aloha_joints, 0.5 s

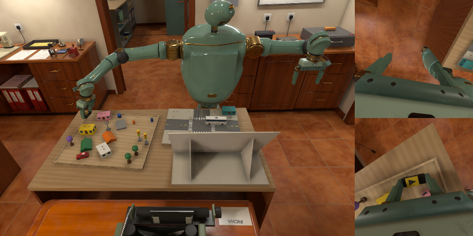R joints 93 87 -101 61 -126 87 -121, 332 -768 64, -9 -29 -95, -95 30 0, 57. L joints -9 87 42 117 160 -149 88, 340 457 243, 0 0 -100, 0 -100 0, 110. Torso joints 310. Base. Camera 1376 -169 812, -79 -4 -61, -2 100 -4
[-0.156, 1.515, 0.726, 2.050, 2.788, -2.597, 1.544, 1.00, 1.631, 1.522, -1.770, 1.057, -2.195, 1.519, -2.104, 0.52, 0.310, 0.000, 0.000, 0.000]

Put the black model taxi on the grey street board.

[-0.156, 1.520, 0.725, 2.054, 2.788, -2.592, 1.546, 1.00, 1.627, 1.516, -1.773, 1.045, -2.185, 1.512, -2.108, 0.44, 0.310, 0.000, -0.015, 0.000]
